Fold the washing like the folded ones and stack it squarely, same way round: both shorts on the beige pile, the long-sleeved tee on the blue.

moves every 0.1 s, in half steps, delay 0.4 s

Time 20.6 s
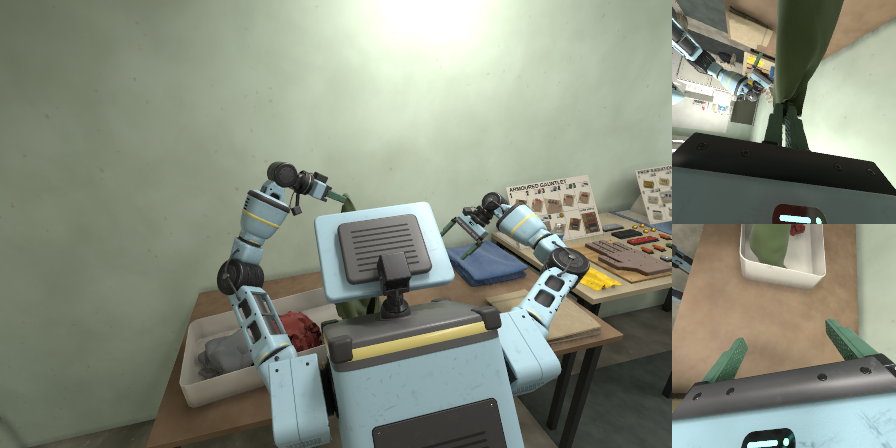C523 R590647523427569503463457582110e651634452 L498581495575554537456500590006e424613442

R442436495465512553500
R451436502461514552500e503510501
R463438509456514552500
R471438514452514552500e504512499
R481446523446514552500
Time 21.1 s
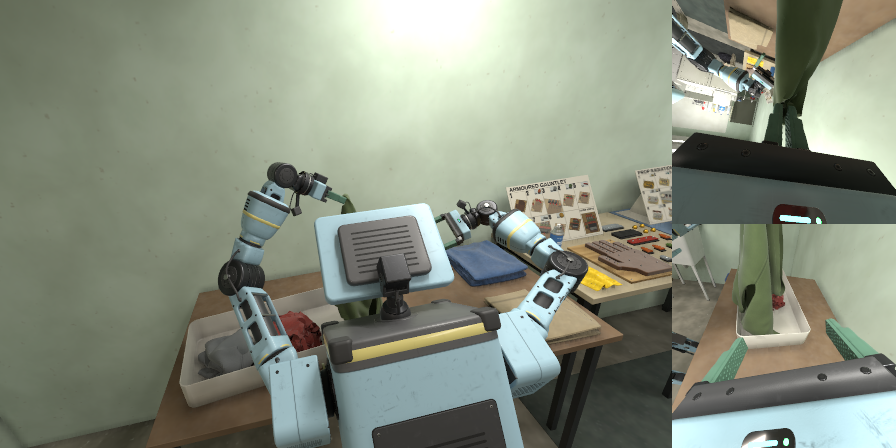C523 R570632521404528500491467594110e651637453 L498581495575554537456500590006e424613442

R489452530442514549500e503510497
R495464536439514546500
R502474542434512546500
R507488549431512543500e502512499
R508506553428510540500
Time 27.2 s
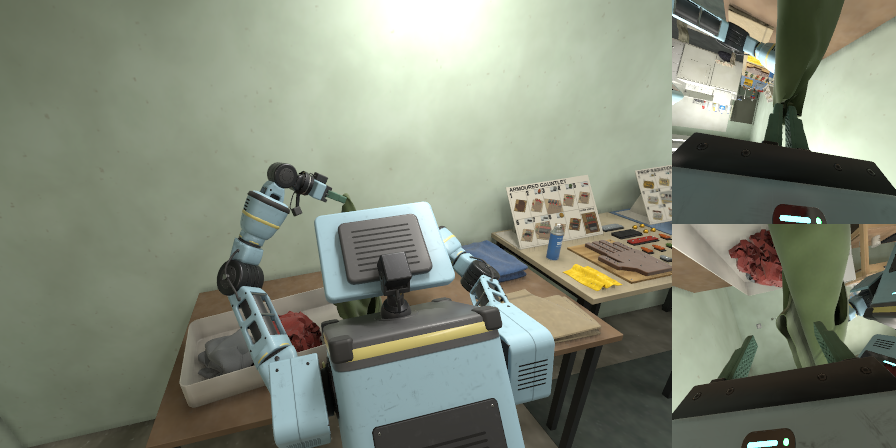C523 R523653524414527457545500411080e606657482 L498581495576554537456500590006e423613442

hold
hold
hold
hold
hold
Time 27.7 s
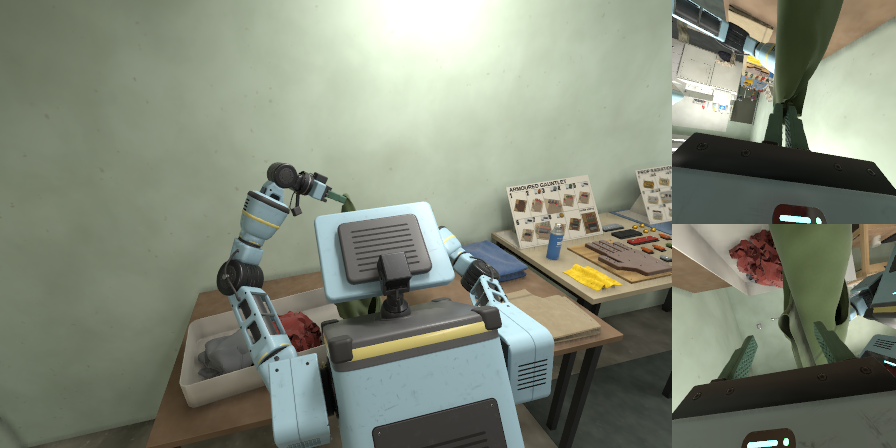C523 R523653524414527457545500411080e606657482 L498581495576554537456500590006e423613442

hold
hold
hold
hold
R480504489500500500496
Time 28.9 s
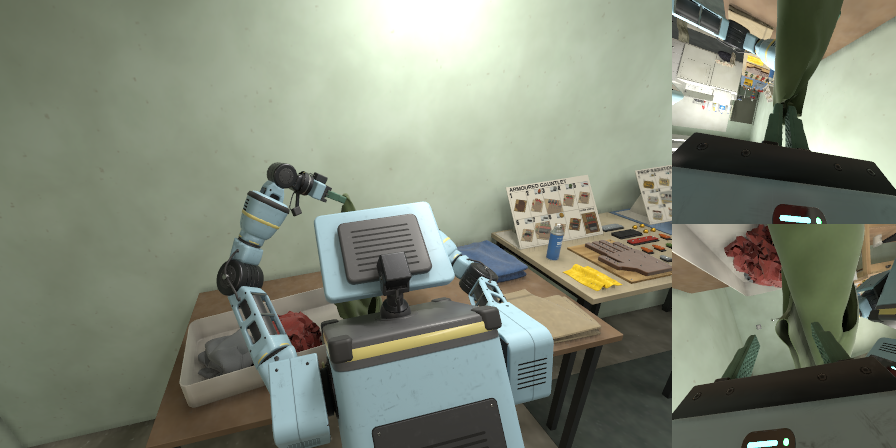C523 R513655520414527457545500411069e604660482 L498581495576554537456500590006e423613442

R472506483
R491502495
hold
hold
R500500500
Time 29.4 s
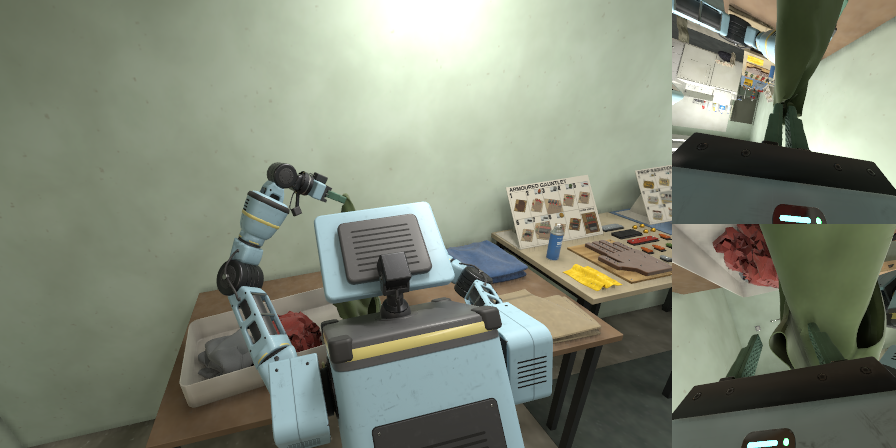C523 R502657513414527457545500411065e600663483 L498581495576554537456500590006e423613442

hold
hold
hold
hold
hold
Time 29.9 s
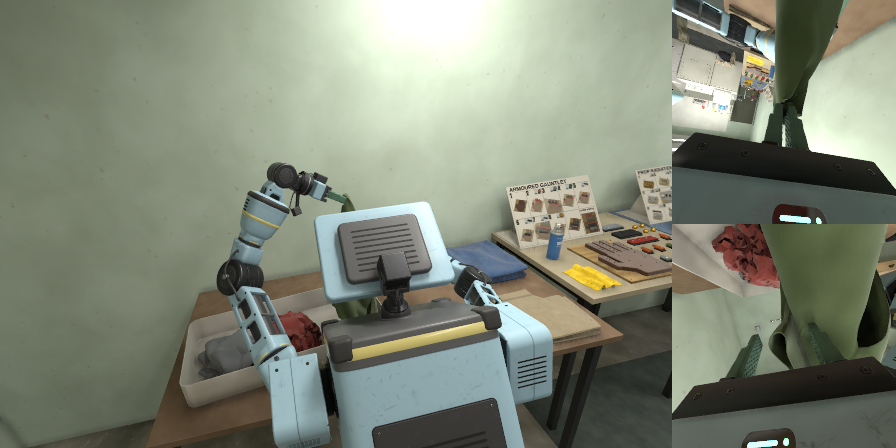C523 R502657513414527457545500411065e600663483 L498581495576554537456500590006e423613442

R500500500500500500487
hold
hold
hold
R500500500500500500487
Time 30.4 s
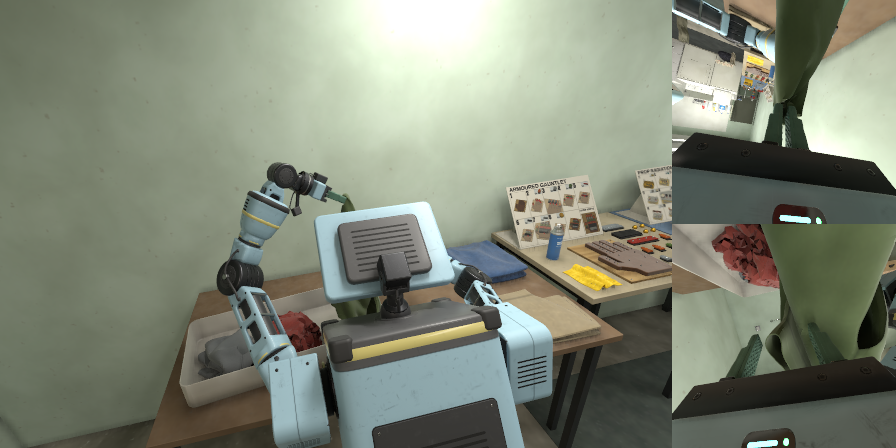C523 R502657513414527457545500411062e600663483 L498581495576554537456500590006e423613442

hold
hold
hold
R499500498500500500490
R499500498500500500490
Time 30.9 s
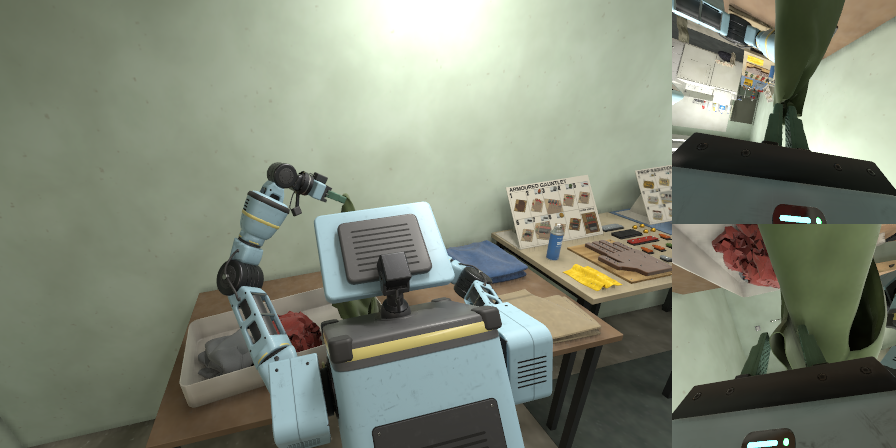C523 R502657513414527457545500411039e600663483 L498581495576554537456500590006e423613442

R500500500500500500497
Re505494502
hold
hold
hold
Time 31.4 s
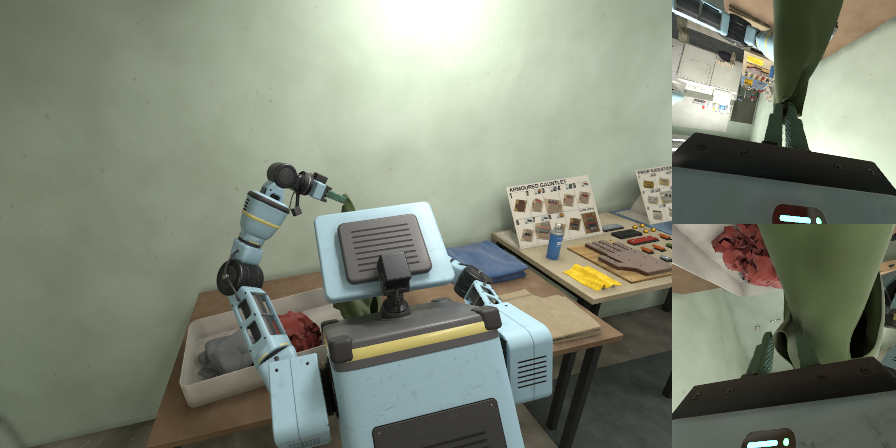C523 R502657513414527457545500411029e600663483 L498581495576554537456500590006e423613442

hold
R500500500500500500490
R500500500500500500490
R500500500500500500497
hold
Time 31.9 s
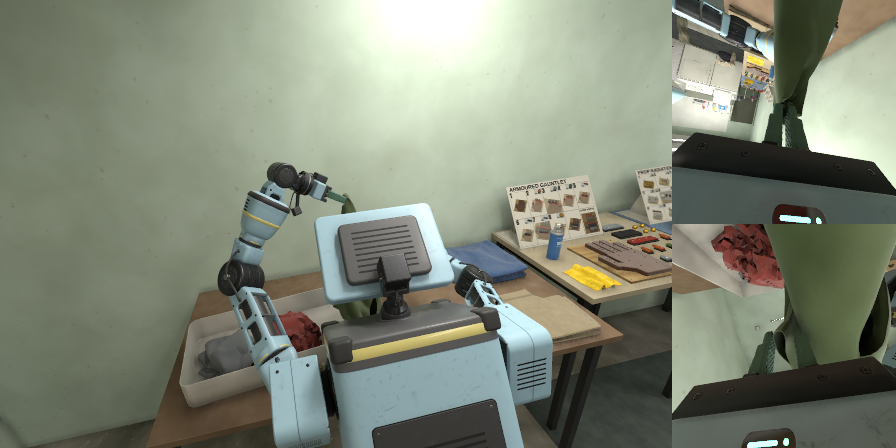C523 R502657513414527457545500411026e601662483 L498581495576554537456500590006e424613442

hold
hold
R500500500500500500494
R500500500500500500494
hold
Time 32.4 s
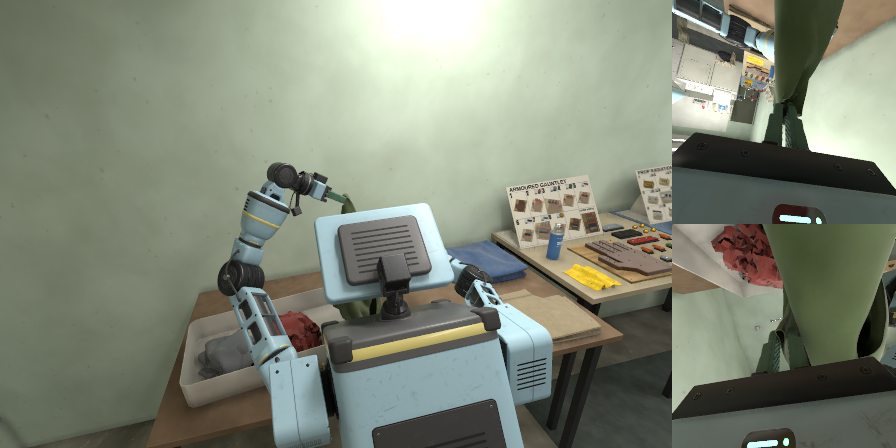C523 R502657513414527457545500411013e601662483 L498581495576554537456500590006e424613442

hold
hold
hold
hold
hold
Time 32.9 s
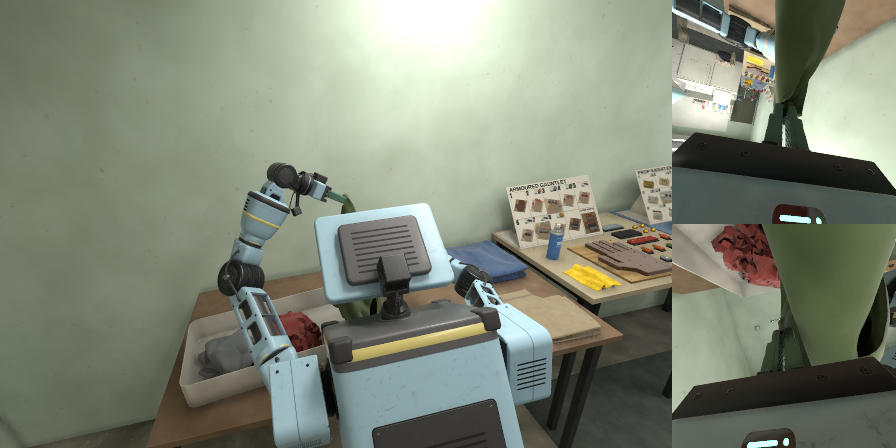C523 R502657513414527457545500411005e601662483 L498581495576554537456500590006e424613442

hold
hold
hold
hold
hold
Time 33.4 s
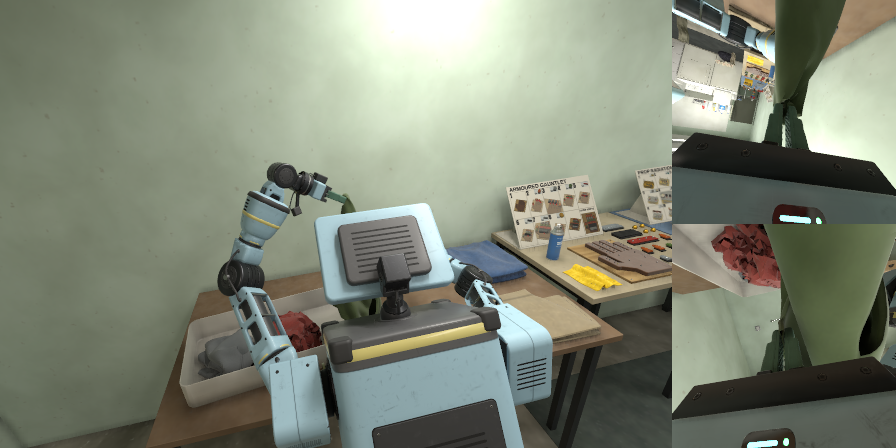C523 R502657513414527457545500411005e601662483 L498581495576554537456500590006e424613442

hold
hold
hold
hold
hold
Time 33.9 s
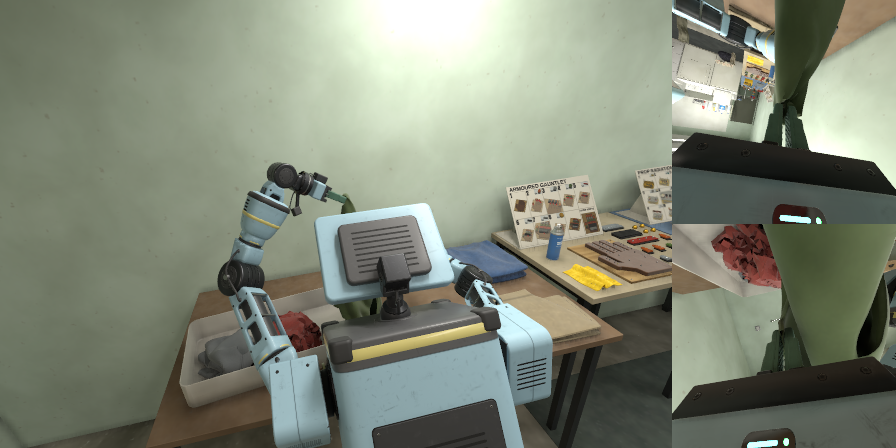C523 R502657513414527457545500411005e601662483 L498581495576554537456500590006e424613442

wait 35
R523476499509508496500 L488494498509506505500
R547452498519514493500 L475490497515512509500
R561438497520516490495 L469488497520514511500
R561442497520516490500 L470490499520512511500
R560440500520518490500e565450478 L468492502520512511500
R560440500520518490500 L468490502518514512500
R564438498522516489500 L468488502518514512500
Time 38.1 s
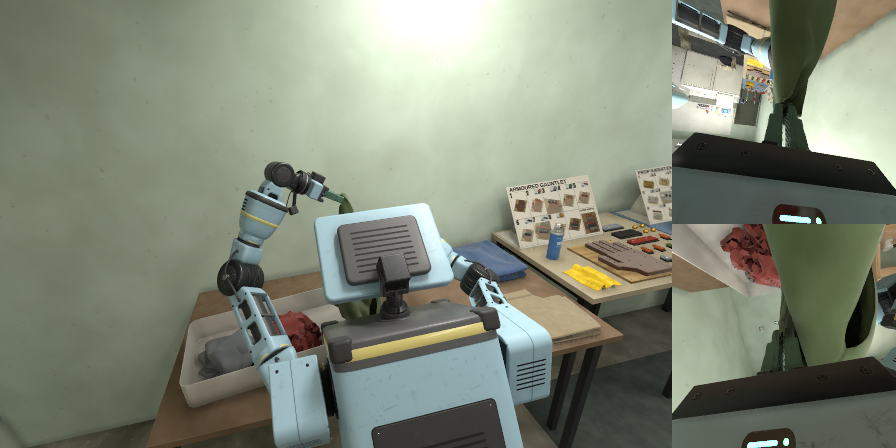C523 R508651513412533465539506408005e611657481 L494580495575555537461492592006e423613441

R565442500520516490500 L470488501520512511500
R563440501520516490500 L470490501520512511500
R558440500522516489500e538456472 L470492501518512512500
R542430496522512491500 L470498499515506511500
R525422492522510491500 L471502497515498511490
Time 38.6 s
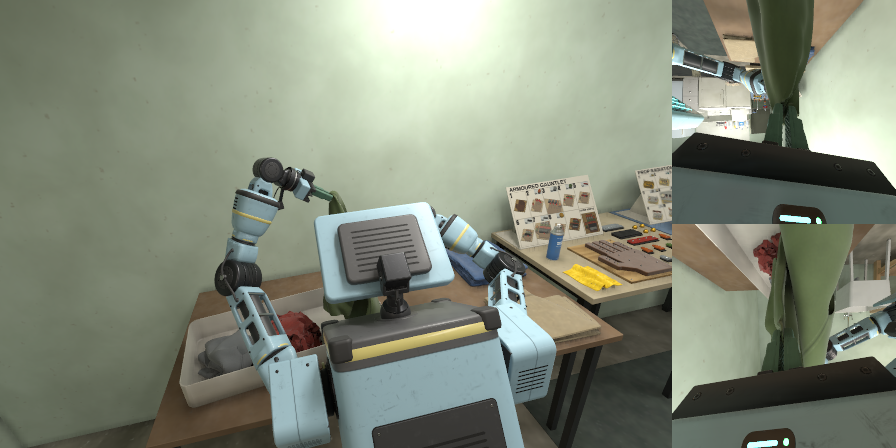C523 R525635513412546487525521405004e626645475 L486578495574556537475472593006e422611440

R514420492524508490500e496444489 L470508499515494511500
R515418494524508490500 L471506499513494512500
R516416496524508490500 L471504499513494512500e479500480
R516412496524508490500 L471504499513494512500
R515414494524508490500 L471506499513494512500
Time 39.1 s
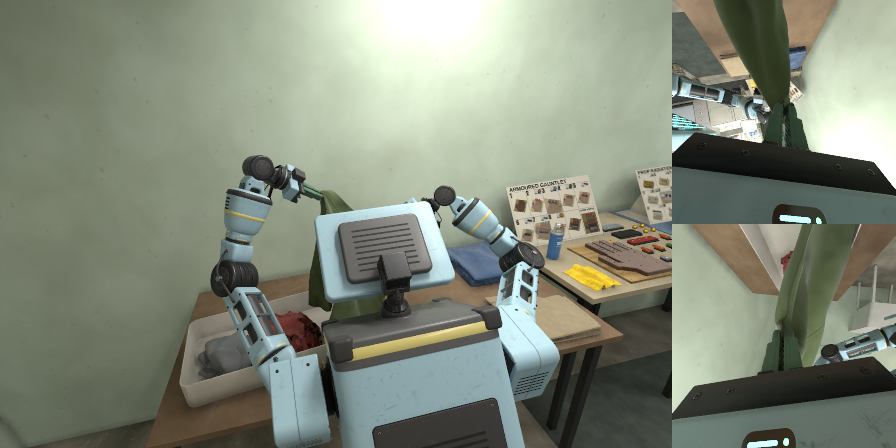C523 R536617512417555507516537409004e630632470 L478577495569558543483455588006e419611437

R514414492524508490500e484440481 L471506499515494511500
R514414492524508490500 L471506499516494513500
R514420492522508491500 L473506498513496512500
R509450494513506495500 L482504499507498508500
R504482499
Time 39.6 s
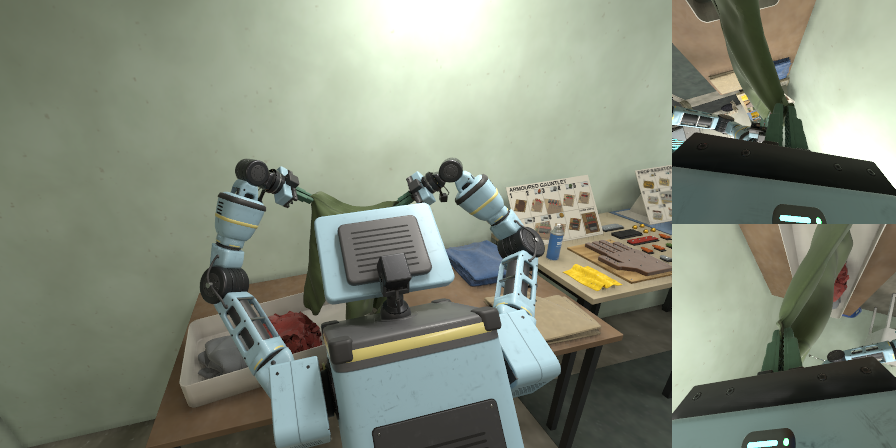C523 R540594511423559526515555418004e626617467 L470579495560559554484443580006e413612433

hold
hold
hold
hold
hold
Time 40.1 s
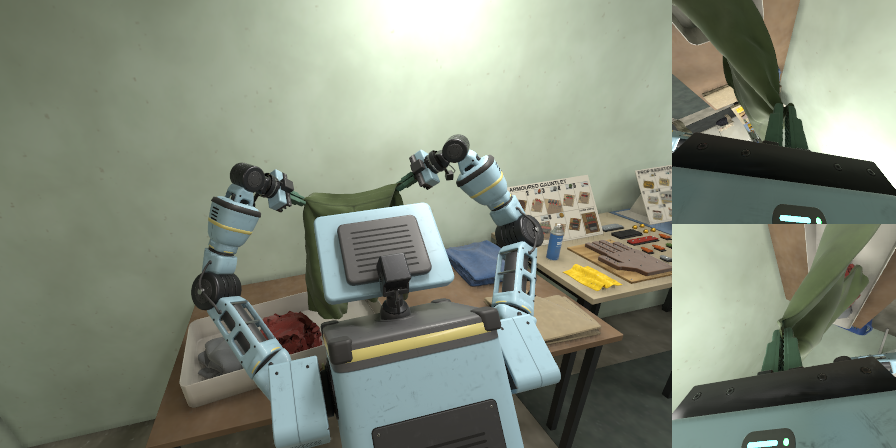C523 R543581509428559537514564424004e622609464 L466580495555558560486435575006e410613431

hold
hold
hold
hold
hold
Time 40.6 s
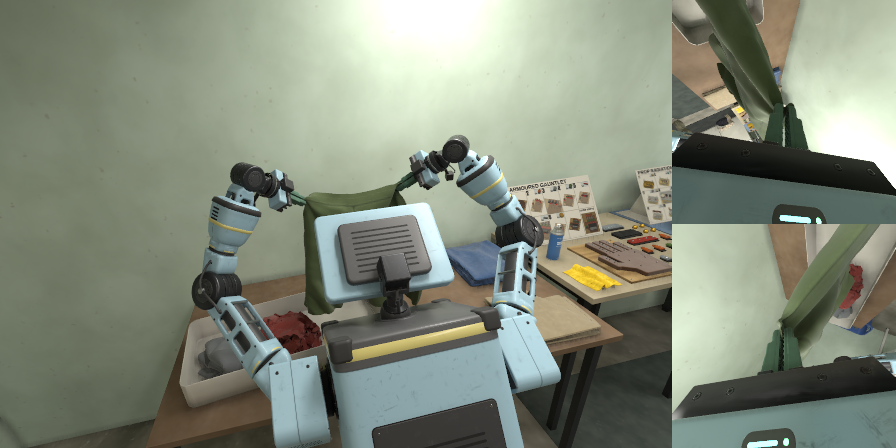C523 R543581509428559536514564424004e622609464 L466580495555559560486436575006e410613431

hold
hold
hold
hold
hold
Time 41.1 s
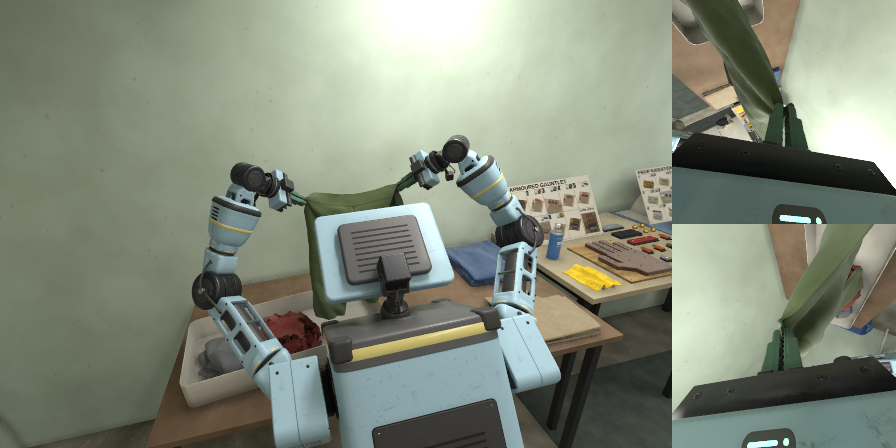C523 R543581509428559536514564424004e622609464 L466580495555559560486436575006e410613431

hold
hold
hold
hold
hold
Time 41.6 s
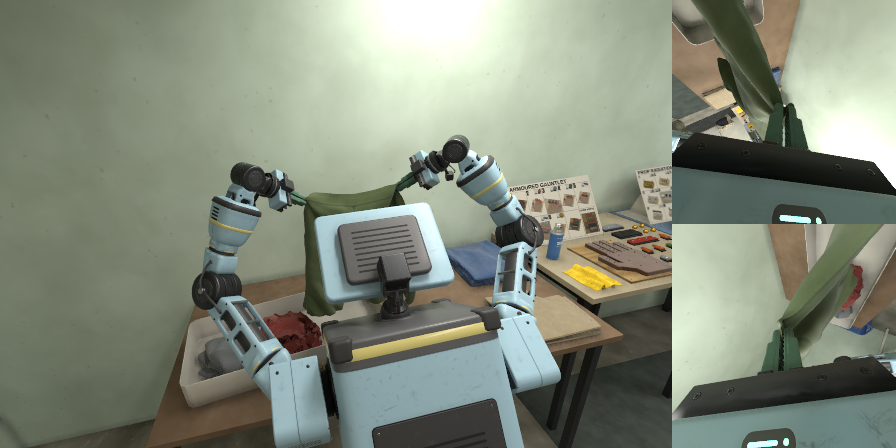C523 R543581509428559536514564424004e622609464 L466580495555559560486436575006e410613431

hold
hold
hold
hold
hold
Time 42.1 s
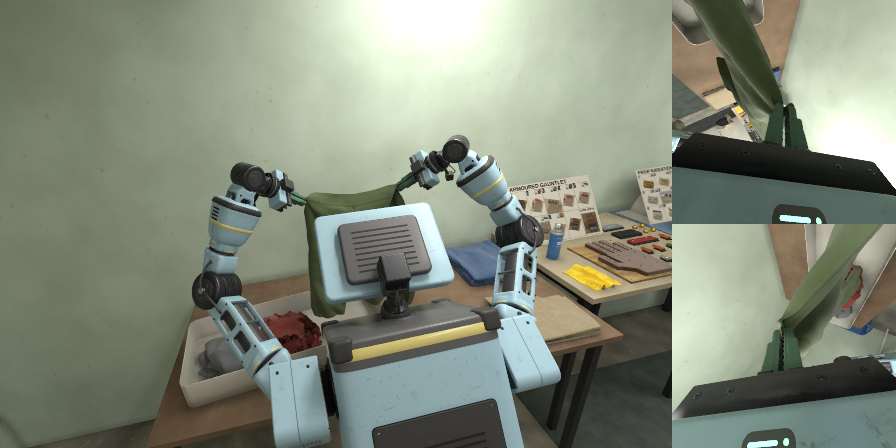C523 R543581509428559536514564424004e622609464 L466580495555559560486436575006e410613431

hold
hold
hold
hold
hold
